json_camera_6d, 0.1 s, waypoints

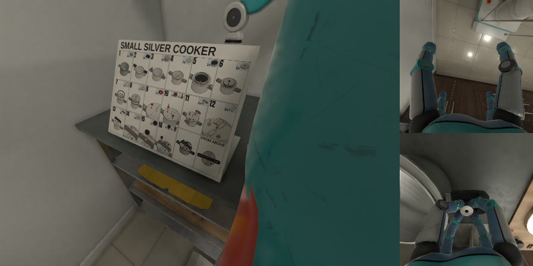R 109 -177 532, 0 79 62, 32 58 -75, 17, tips 0 -14 123, 16 0 122, 0 16 123, -15 0 123. L -342 241 -106, 0 79 61, 87 -31 40, 126, tips 0 73 123, 73 0 123, 0 -73 123, -73 0 123. Base. Head -60 38. Camera 291, 0 -79 -62
{"right": {"position": [0.109, -0.177, 0.532], "rotation": [0.948, -0.196, 0.250, 0.318, 0.583, -0.748], "gripper": 0.017, "thumb": [0.000, -0.014, 0.123], "index": [0.016, 0.000, 0.122], "middle": [0.000, 0.016, 0.123], "ring": [-0.015, 0.000, 0.123]}, "left": {"position": [-0.342, 0.241, -0.106], "rotation": [-0.500, -0.532, 0.683, 0.866, -0.306, 0.396], "gripper": 0.126, "thumb": [0.000, 0.073, 0.123], "index": [0.073, 0.000, 0.123], "middle": [0.000, -0.073, 0.123], "ring": [-0.073, 0.000, 0.123]}, "base": [0.000, 0.000, 0.000], "head": [-1.046, 0.662]}

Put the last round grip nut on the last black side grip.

{"right": {"position": [0.110, -0.176, 0.533], "rotation": [0.948, -0.196, 0.250, 0.318, 0.583, -0.748], "gripper": 0.003, "thumb": [0.000, -0.001, 0.115], "index": [-0.001, 0.000, 0.114], "middle": [0.000, -0.003, 0.112], "ring": [0.004, 0.000, 0.112]}, "left": {"position": [-0.343, 0.240, -0.106], "rotation": [-0.500, -0.534, 0.682, 0.866, -0.305, 0.396], "gripper": 0.126, "thumb": [0.000, 0.073, 0.123], "index": [0.073, 0.000, 0.123], "middle": [0.000, -0.073, 0.123], "ring": [-0.073, 0.000, 0.123]}, "base": [0.000, 0.000, 0.000], "head": [-1.044, 0.663]}
